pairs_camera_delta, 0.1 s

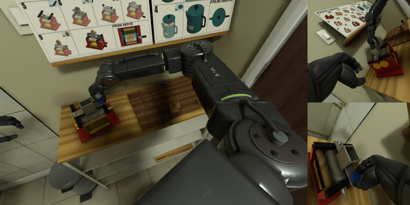R -246 -13 620, 1 63 78, -92 -31 26, 11, tips 7 23 104, 18 57 105, 5 38 58, -9 35 52, -18 34 48. L -462 97 448, 16 25 95, -33 93 -19, 20, tips 12 -23 104, 18 -56 105, 3 -55 105, -10 -56 102, -23 -58 92. Base. Head -38 50. Camera 605, 0 -65 -76

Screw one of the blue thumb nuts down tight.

R: position x=+0 y=+0 z=+0 rotation rx=+0.0 ry=+0.1 rz=+0.0 grip=+1 thumb thumb_x=+3 thumb_y=-2 thumb_z=+0 index index_x=-2 index_y=+1 index_z=+0 middle middle_x=+0 middle_y=+0 middle_z=-1 ring ring_x=+0 ring_y=+0 ring_z=+0 little little_x=+0 little_y=+0 little_z=+0 | L: position x=+0 y=+0 z=+0 grip=+1 thumb thumb_x=+0 thumb_y=+0 thumb_z=+0 index index_x=+0 index_y=+0 index_z=+0 middle middle_x=+0 middle_y=+0 middle_z=+0 ring ring_x=+0 ring_y=-1 ring_z=+0 little little_x=+0 little_y=-1 little_z=+0 | base forward=+0 left=+0 turn_left=+0.0 | head pan=+0.1 tilt=+0.0
